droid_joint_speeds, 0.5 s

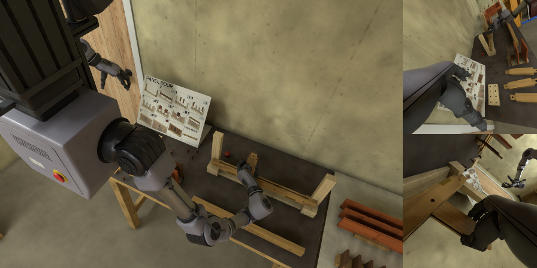R joints -5 33 53 -33 66 -39, 475 -442 165, 100 2 -1, -2 100 -2, 36, tips 15 22 124, 23 73 125, 5 72 125, -12 43 56, -28 40 51. L joints 22 41 107 -107 96 143, 440 260 374, 0 1 -100, -50 87 1, 96, tips 15 12 123, 26 -105 124, 5 -106 125, -16 -106 122, -40 -102 103. Torso joints 730. Base. Camera -253 -530 1141, 60 29 -74, 46 -89 2

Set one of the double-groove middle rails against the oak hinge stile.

[0.00, 0.00, -0.01, 0.00, 0.00, 0.00, 0.62, -0.008, -0.074, 0.027, 0.004, 0.043, 0.011, 0.000, 0.041, 0.014, 0.000, 0.000, 0.000, 0.000, 0.000, 0.000, 0.00, 0.00, 0.00, 0.00, 0.00, 0.00, 0.00, 0.000, 0.000, 0.000, 0.000, 0.000, 0.000, 0.000, 0.000, 0.000, 0.000, 0.000, 0.000, 0.000, 0.000, 0.000, 0.000, 0.000, 0.000, 0.000]
